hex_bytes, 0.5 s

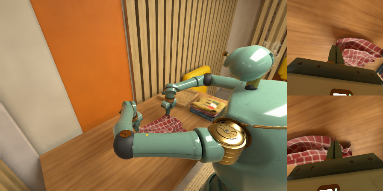R 143 633 813, -6 100 7, 80 1 60, 2. L -84 615 635, 11 97 21, 74 -22 63, 2. Base. Camera 1477, -3 50 87, 100 6 0

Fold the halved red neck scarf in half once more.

84587843E8649E8786FFF7A68C85348BF9E1849FFF800800800
